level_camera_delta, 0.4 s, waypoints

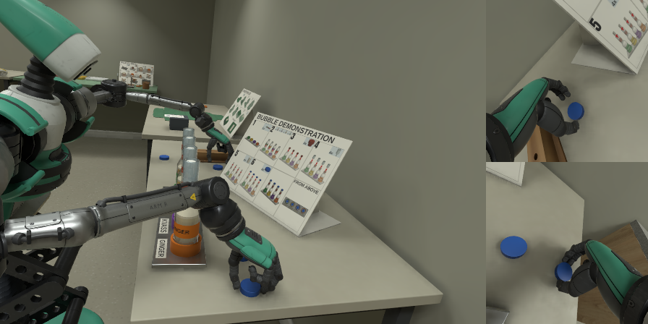R 68 416 524, 0 100 0, 100 0 7, 38, tips 15 19 124, 24 72 126, 6 72 126, -10 40 66, -21 39 59. L -54 392 1240, 0 100 0, -100 0 -6, 56, tips 15 -11 124, 24 -82 125, 6 -82 125, -10 -40 66, -21 -39 60. Base. Camera 1231, 4 30 95, 99 -12 0

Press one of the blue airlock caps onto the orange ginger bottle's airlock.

R499496500500500500482t502521496i499489498m500492497r500500495l501500496 L500500500t500500500i500500500r500500500l500500500
